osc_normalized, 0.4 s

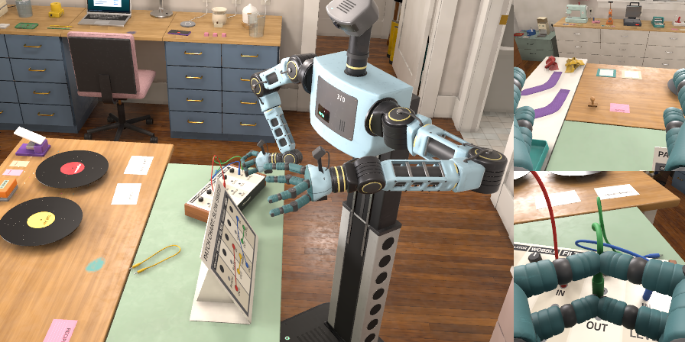R 184 -462 149, 64 -70 -32, -74 -67 0, 0, tips 19 -5 109, 19 6 109, -19 4 105, -19 -5 108. L 544 330 630, 88 -45 -15, -45 -89 0, 112, tips 19 66 131, 19 -66 131, -19 -66 131, -19 66 131. Base. Camera 1134 1234 1374, -43 -72 -54, -86 50 2

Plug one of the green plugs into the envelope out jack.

[-0.003, 0.000, 0.003, -0.007, -0.002, -0.004, 1.00, 0.000, 0.000, 0.000, 0.000, 0.000, 0.000, 0.000, 0.000, 0.000, 0.000, 0.000, 0.000, 0.000, 0.000, 0.000, 0.000, 0.000, 0.000, -1.00, 0.000, 0.000, 0.000, 0.000, 0.000, 0.000, 0.000, 0.000, 0.000, 0.000, 0.000, 0.000, 0.000, 0.000, 0.000]
